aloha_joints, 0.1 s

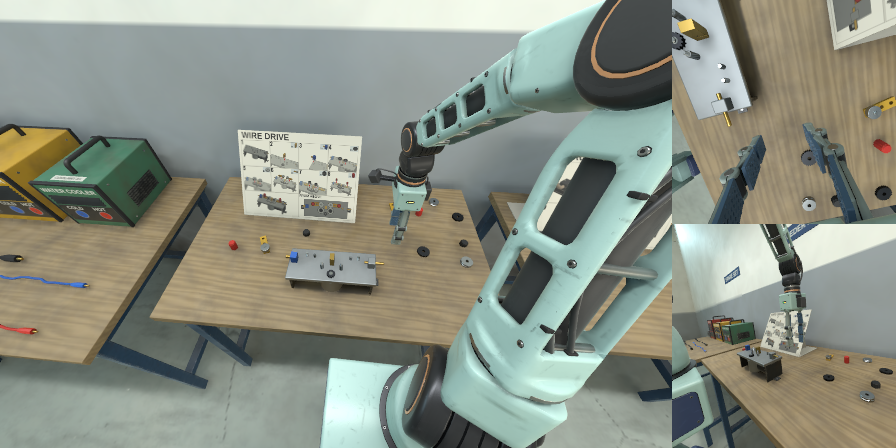R joints 25 22 32 117 -16 45 -74, 449 18 154, 0 0 -100, 100 2 0, 58. Torso joints 379. Base. Camera -3 143 691, 64 6 -76, 10 -100 0
[0.439, 0.389, 0.564, 2.036, -0.284, 0.793, -1.299, 0.42, 0.379, 0.000, 0.000, 0.000]

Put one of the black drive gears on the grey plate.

[0.519, 0.445, 0.523, 1.980, -0.312, 0.792, -1.408, 0.42, 0.379, 0.000, 0.000, 0.000]
